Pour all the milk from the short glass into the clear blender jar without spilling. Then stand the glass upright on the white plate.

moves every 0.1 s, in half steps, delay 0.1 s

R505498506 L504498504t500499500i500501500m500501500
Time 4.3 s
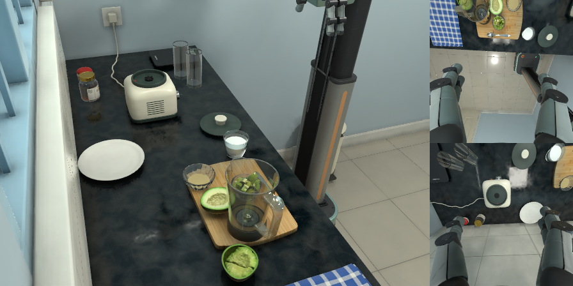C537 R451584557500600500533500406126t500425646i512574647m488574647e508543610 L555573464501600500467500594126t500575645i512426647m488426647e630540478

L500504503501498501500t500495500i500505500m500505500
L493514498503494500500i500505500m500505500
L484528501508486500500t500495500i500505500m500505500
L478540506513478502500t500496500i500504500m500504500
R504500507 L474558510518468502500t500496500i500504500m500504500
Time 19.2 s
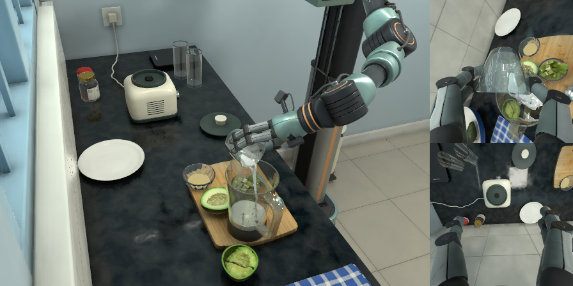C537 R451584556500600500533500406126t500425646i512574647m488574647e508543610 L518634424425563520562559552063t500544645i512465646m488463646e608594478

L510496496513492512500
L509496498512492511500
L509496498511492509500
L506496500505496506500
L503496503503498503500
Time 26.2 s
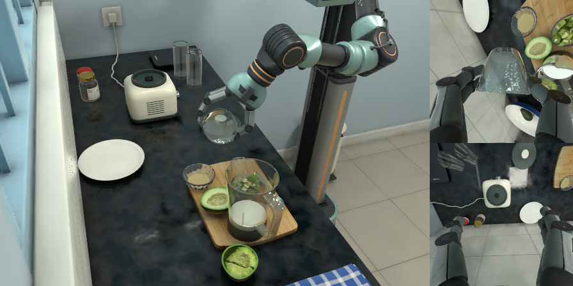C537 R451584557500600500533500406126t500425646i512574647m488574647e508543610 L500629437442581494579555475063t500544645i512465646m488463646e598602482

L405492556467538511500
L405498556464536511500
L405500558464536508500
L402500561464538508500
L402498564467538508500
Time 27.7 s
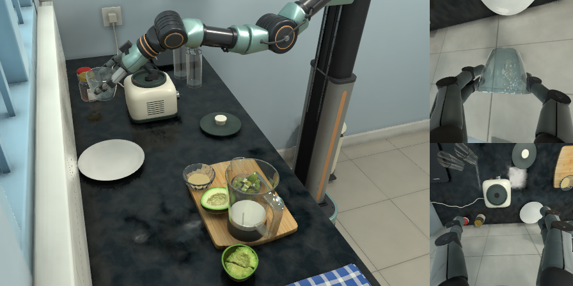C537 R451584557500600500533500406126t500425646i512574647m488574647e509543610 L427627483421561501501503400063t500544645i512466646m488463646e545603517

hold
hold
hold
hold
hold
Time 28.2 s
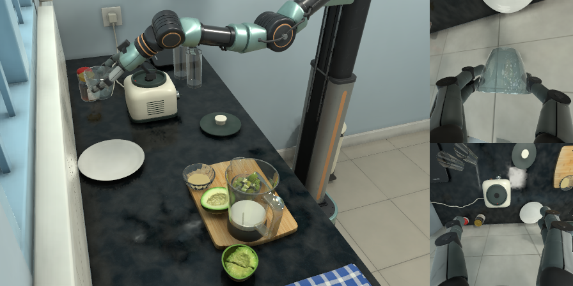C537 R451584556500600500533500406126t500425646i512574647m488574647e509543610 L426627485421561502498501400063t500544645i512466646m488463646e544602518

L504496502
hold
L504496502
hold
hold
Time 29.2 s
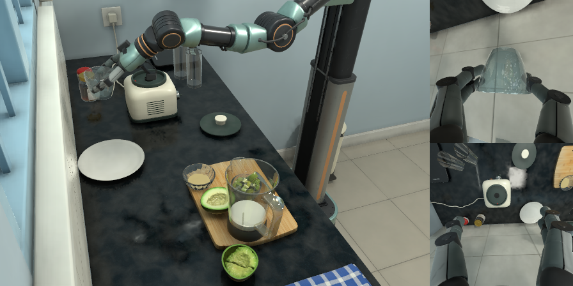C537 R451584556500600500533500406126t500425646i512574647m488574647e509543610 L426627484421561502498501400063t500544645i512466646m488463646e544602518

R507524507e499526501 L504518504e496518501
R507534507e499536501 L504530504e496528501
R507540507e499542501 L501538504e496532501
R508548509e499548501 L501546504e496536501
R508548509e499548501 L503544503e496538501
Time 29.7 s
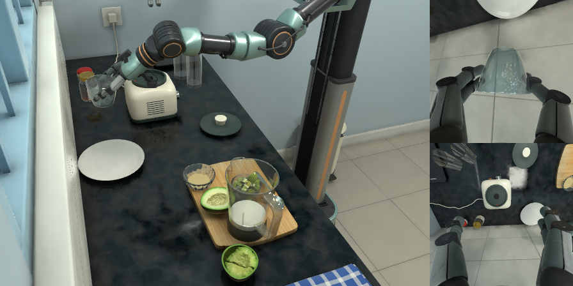C537 R451592556500600500533500406126t500425646i512574647m488574647e509550610 L426634484421561502498501400063t500544645i512466646m488463646e544609518

R508544509e499548501 L503542503e497538500
R508544509e499548501 L503540503e497538500
R508544509e499548501 L504540504e497538500
R507546507e499548501 L504542504e497538500
R507544507e499546501 L503540503e497536500
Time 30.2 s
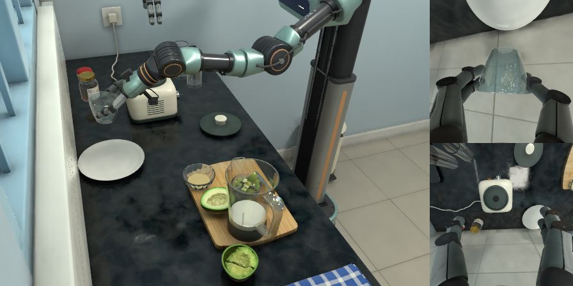C537 R451605556500600501533500406126t500425646i512574647m488574647e509563610 L426648484421561502498501400063t500544645i512466646m488463646e544622518

R508544509e499548501 L503540503e496538501
R508540509e499548501 L503538503e497538500
R507542507e499548501 L503540503e497538500
R507546507e499548501 L504542504e497538500
R507544507e499546501 L503538503e497536500
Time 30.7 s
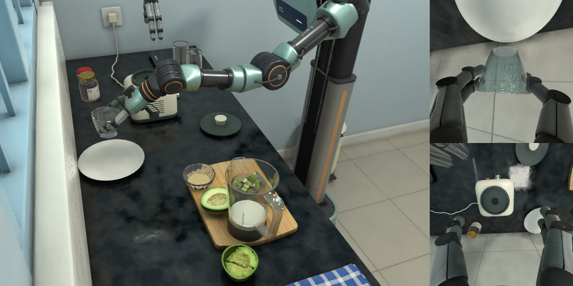C537 R451617556500600500533500406126t500425646i512574647m488574647e509575610 L426660484421561502498501400063t500544645i512466646m488463646e544634518

R508544509e499546501 L503540503e497536500
R508542509e499548501 L503540503e497538500
R507542507e499548501 L504540504e497540500
R505538509e499546501 L503534503e497538500
R505530509e499540501 L503526503e496534498
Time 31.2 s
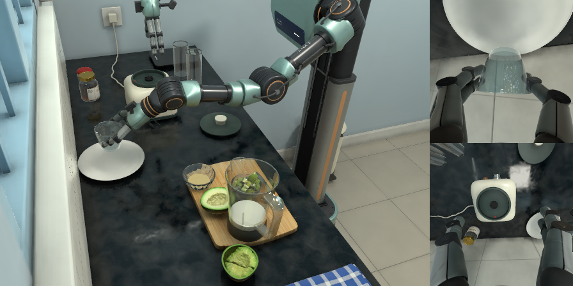C537 R451630556500600500533500406126t500425646i512574647m488574647e509588610 L426672484421561502498501400063t500544645i512466646m488463646e544646518

R507516507e499526501 L503512503e496518498
R507506507 L503502503
hold
hold
L504500504
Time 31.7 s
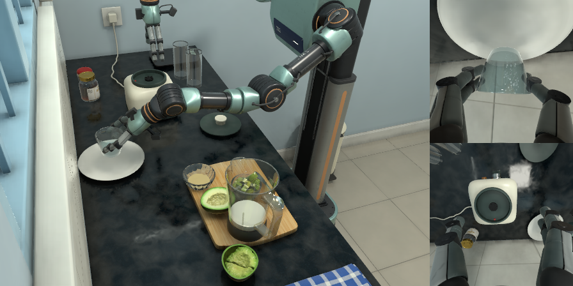C537 R451634557500600500533500406126t500425646i512574647m488574647e509593610 L426676484421561502498501400063t500544645i512466646m488463646e544652518

hold
hold
L503496503
hold
hold
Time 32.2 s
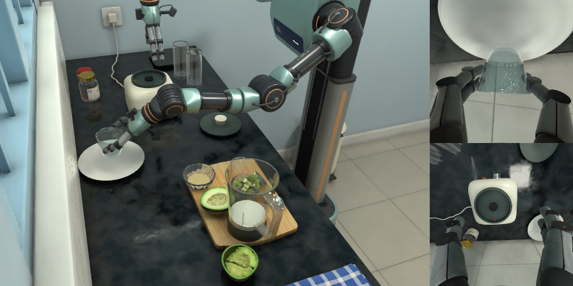C537 R451634557500600500533500406126t500425646i512574647m488574647e509593610 L426677484421561502498501400063t500544645i512466646m488463646e544652518

hold
hold
hold
hold
hold
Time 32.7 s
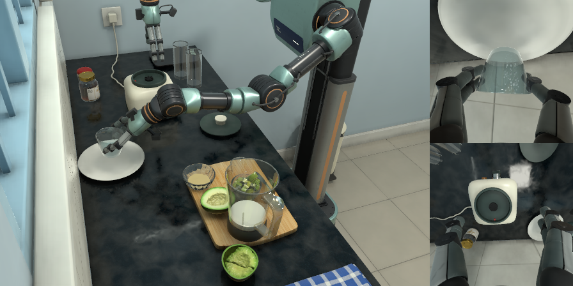C537 R451634557500600500533500406126t500425646i512574647m488574647e509593610 L426677484421561502498501400063t500544645i512466646m488463646e544652518

hold
hold
hold
hold
hold
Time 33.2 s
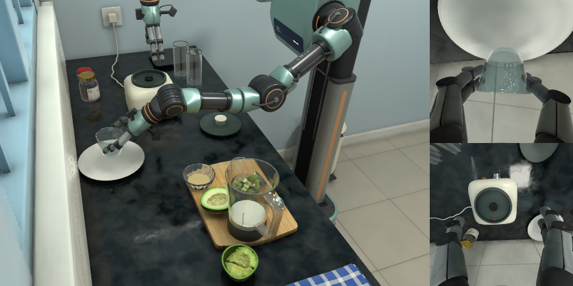C537 R451634557500600500533500406126t500425646i512574647m488574647e509593610 L426677484421561502498501400063t500544645i512466646m488463646e544652518

hold
hold
hold
hold
hold
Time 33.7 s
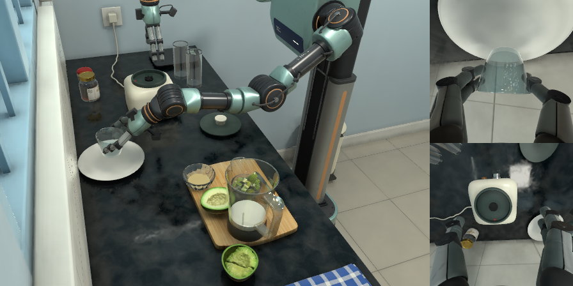C537 R451634557500600500533500406126t500425646i512574647m488574647e509593610 L426677484421561502498501400063t500544645i512466646m488463646e544652518

hold
hold
hold
hold
hold
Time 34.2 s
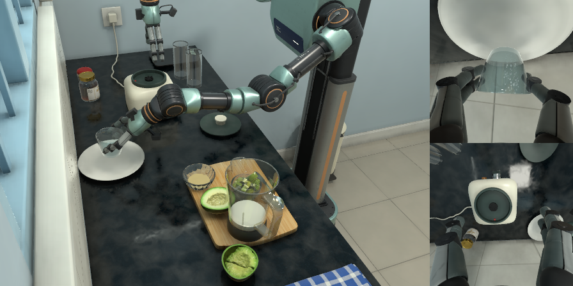C537 R451634557500600500533500406126t500425646i512574647m488574647e509593610 L426677484421561502498501400063t500544645i512466646m488463646e544652518

hold
hold
hold
hold
hold
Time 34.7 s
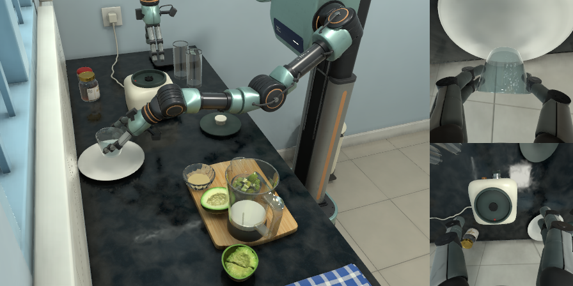C537 R451634557500600500533500406126t500425646i512574647m488574647e509593610 L426677484421561502498501400063t500544645i512466646m488463646e544652518

hold
hold
hold
hold
hold
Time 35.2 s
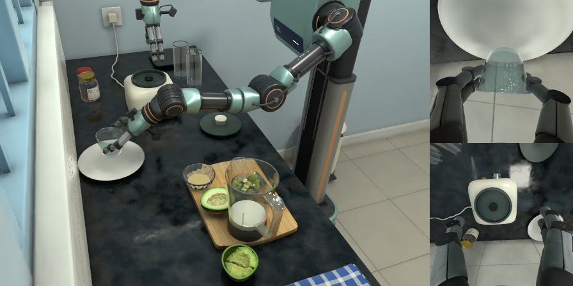C537 R451634557500600500533500406126t500425646i512574647m488574647e509593610 L426677484421561502498501400063t500544645i512466646m488463646e544652518

hold
hold
hold
hold
hold
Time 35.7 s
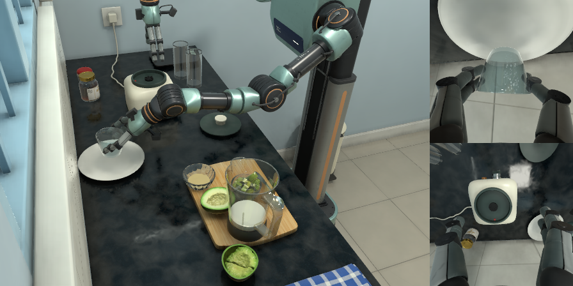C537 R451634557500600500533500406126t500425646i512574647m488574647e509593610 L426677484421561502498501400063t500544645i512466646m488463646e544652518

hold
L503504503499500499500
L504514504499500496500
L503524506497500494500
L500530506497500494500
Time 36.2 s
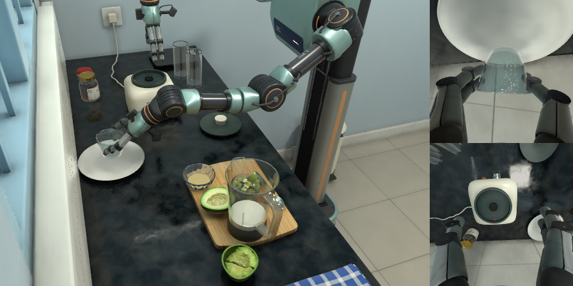C537 R451634557500600500533500406126t500425646i512574647m488574647e509593610 L426679484422562502498501400063t500544645i512466646m488463646e543652518

L500528503500500494500
L501520501
L503512503499500499500
L504506504
hold
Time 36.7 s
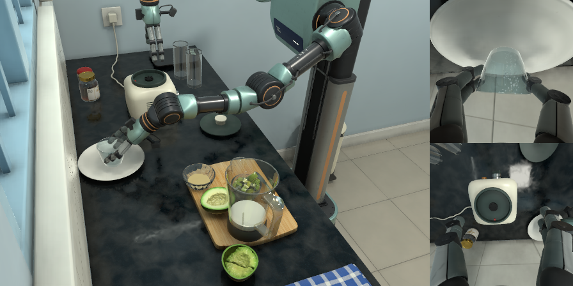C537 R451634557500600500533500406126t500425646i512574647m488574647e509593610 L425686484424565501498500400063t500544645i512466646m488463646e542650519

hold
hold
Lt500484498i500513498m500514498
Lt500495500i500505500m500505500
Lt500501500i500499500m500499500
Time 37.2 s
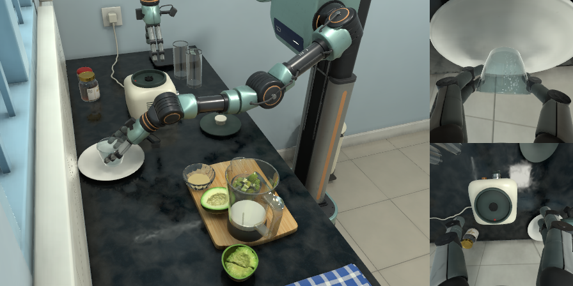C537 R451634557500600500533500406126t500425646i512574647m488574647e509593610 L425686484424565501498500400063t500544645i512466646m488463646e542650519

Lt500502500i500498500m500498500
Lt500503500i500497500m500497500
L503500503t500503500i500496500m500496500
Lt500511500i500484500m500486500
Lt500513500i500480500m500483500
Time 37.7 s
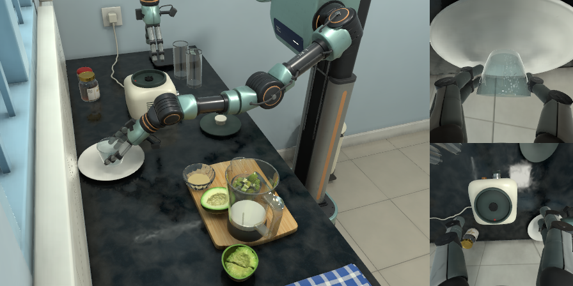C537 R451634557500600500533500406126t500425646i512574647m488574647e509593610 L425687484424565501498500400070t500548645i512462647m488460647e542650519

Lt500508500m500486500
Lt500502500
hold
Li500499500
hold
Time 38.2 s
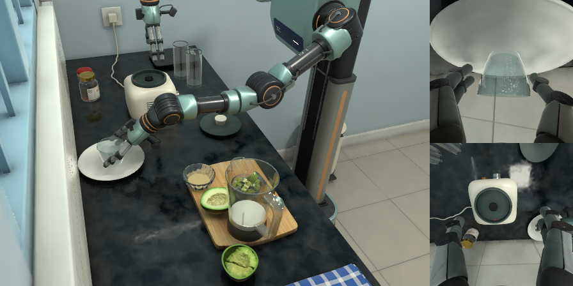C537 R451634557500600500533500406126t500425646i512574647m488574647e509593610 L425687485424565501498500400098t500558645i512443647m488444647e542650519

hold
L505494503t500504500i500496500m500496500
L508490503t500506500i500494500m500494500
L514486504i500495500
L524474503
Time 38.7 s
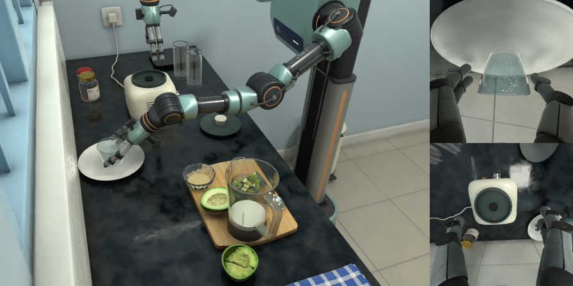C537 R451634557500600500533500406126t500425646i512574647m488574647e509593610 L426686485424565501498500400105t500561646i512439647m488440647e542651519

L534464502
L538454501
L538450501
L534440502
L531432505
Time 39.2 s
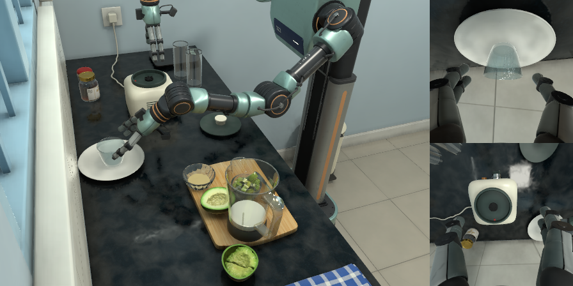C537 R451634557500600500533500406126t500425646i512574647m488574647e509593610 L434677484424565501499500400110t500564645i512437647m488438647e548658517

L527428506
L524430506
L518446505
L512466505
L505484503
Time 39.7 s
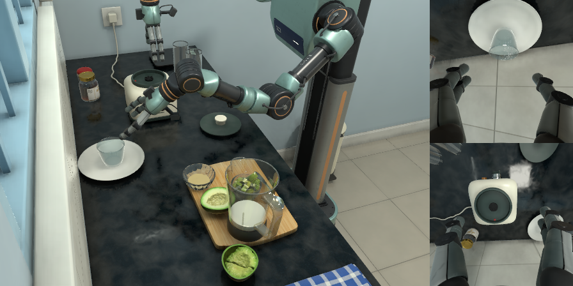C537 R451634557500600500533500406126t500425646i512574647m488574647e509593610 L441660485424565501498500400110t500564645i512437647m488438647e550657514

hold
hold
hold
L503496503
hold
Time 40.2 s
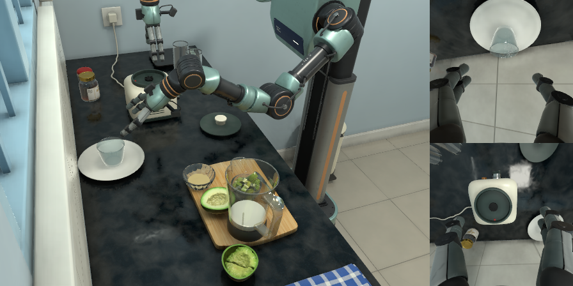C537 R451634557500600500533500406126t500425646i512574647m488574647e508593610 L441658485424565501498500400110t500564645i512437647m488438647e550657514

hold
hold
hold
hold
hold
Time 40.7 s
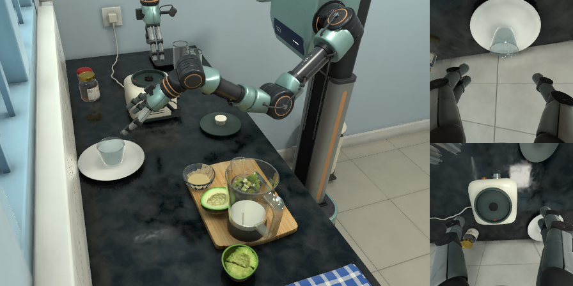C537 R451634557500600500533500406126t500425646i512574647m488574647e509593610 L441658485424565501498500400110t500564645i512437647m488438647e550657514

hold
hold
hold
hold
hold
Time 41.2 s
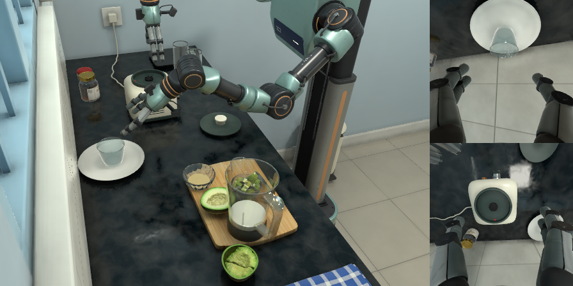C537 R451634557500600500533500406126t500425646i512574647m488574647e509593610 L441658485424565501498500400110t500564645i512437647m488438647e550657514

hold
hold
hold
hold
hold
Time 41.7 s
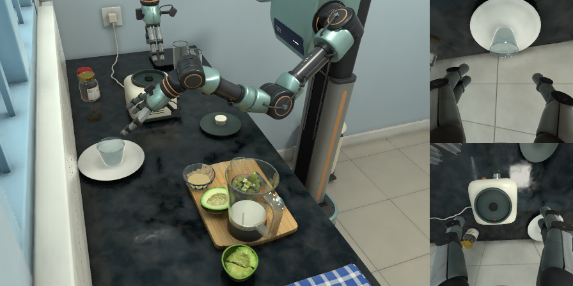C537 R451634557500600500533500406126t500425646i512574647m488574647e509593610 L441658485424565501498500400110t500564645i512437647m488438647e550657514

done
